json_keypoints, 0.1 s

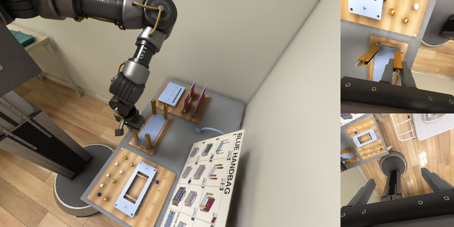R 336 -154 516, 0 0 -100, 0 -100 0, 110. L 368 263 115, 0 0 -100, -99 -11 0, 18. Camera 676 56 735, -29 50 -82, 85 53 2
{"right": {"points": [336.2, -153.8, 636.2, 336.3, -88.8, 516.2, 336.2, -218.8, 516.2]}, "left": {"points": [367.4, 263.2, 235.1, 348.8, 261.1, 115.1, 386.2, 265.4, 115.1]}}

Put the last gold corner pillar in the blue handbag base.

{"right": {"points": [336.2, -154.0, 636.1, 336.3, -89.0, 516.1, 336.1, -219.0, 516.1]}, "left": {"points": [367.1, 263.2, 229.8, 357.4, 262.1, 109.8, 377.3, 264.4, 109.8]}}
